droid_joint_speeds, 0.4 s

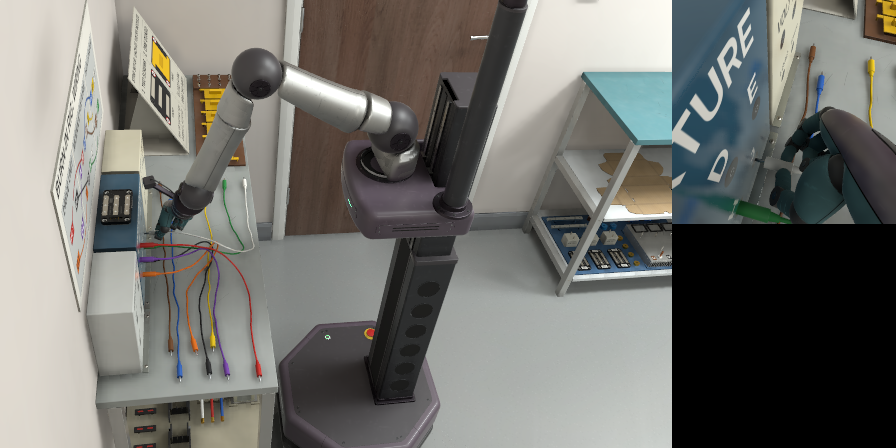R joints -6 63 -6 96 95 -21 11, 602 -61 52, 46 20 -86, -7 -96 -26, 0, tips 17 35 106, 19 57 108, 7 44 64, -10 43 56, -22 42 51. Torso joints 857. Base. Camera 494 1208 1295, -20 -70 -68, -98 17 11

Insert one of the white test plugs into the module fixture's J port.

[0.03, 0.02, 0.03, -0.05, 0.05, -0.02, -0.08, 1.00, 0.003, 0.020, -0.011, 0.004, -0.016, -0.009, 0.000, 0.003, -0.003, 0.000, 0.003, -0.003, 0.000, 0.000, 0.000, 0.000, 0.000, 0.000, 0.000]
